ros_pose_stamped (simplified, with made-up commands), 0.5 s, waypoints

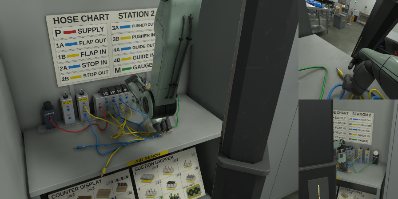R 213 -373 35, -11 -29 -95, -83 55 -7, 8, tips 22 37 128, 24 76 130, 8 52 89, -14 48 79. Base. Camera -57 642 733, 28 -84 -46, -95 -32 0
pose: {position: {x: 0.2134, y: -0.3727, z: 0.0355}, orientation: {x: 0.461, y: -0.874, z: 0.102, w: 0.118}}
gripper: {position: 0.0084}
thumb: {thumb_x: 0.0224, thumb_y: 0.0368, thumb_z: 0.1283}
index: {index_x: 0.0240, index_y: 0.0763, index_z: 0.1301}
middle: {middle_x: 0.0080, middle_y: 0.0523, middle_z: 0.0893}
ring: {ring_x: -0.0135, ring_y: 0.0484, ring_z: 0.0794}
base: {forward: 0.0000, left: 0.0000, turn_left: 0.000}

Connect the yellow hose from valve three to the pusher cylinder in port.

pose: {position: {x: 0.2005, y: -0.3897, z: 0.0119}, orientation: {x: 0.425, y: -0.893, z: 0.078, w: 0.124}}
gripper: {position: 0.0082}
thumb: {thumb_x: 0.0224, thumb_y: 0.0365, thumb_z: 0.1284}
index: {index_x: 0.0239, index_y: 0.0764, index_z: 0.1301}
middle: {middle_x: 0.0073, middle_y: 0.0523, middle_z: 0.0897}
ring: {ring_x: -0.0135, ring_y: 0.0483, ring_z: 0.0791}
